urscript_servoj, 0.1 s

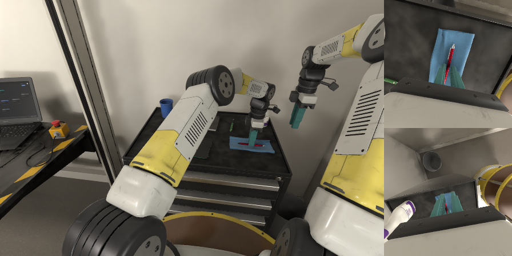R joints 24 35 19 78 -22 68 -90, 660 -311 164, 0 0 -100, -100 0 0, 18. L joints -21 67 17 54 -26 67 -52, 700 -168 23, 0 0 -100, -100 3 0, 16. Camera -46 11 572, 83 12 -55, 15 -99 0
servoj([0.4217, 0.6150, 0.3374, 1.3686, -0.3819, 1.1830, -1.5661]) # right
rq_move(212) # right
servoj([-0.3632, 1.1609, 0.2909, 0.9396, -0.4502, 1.1711, -0.9042]) # left
rq_move(219) # left

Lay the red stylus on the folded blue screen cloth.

servoj([-0.3704, 1.1144, 0.2977, 0.9394, -0.4395, 1.2179, -0.9054]) # left
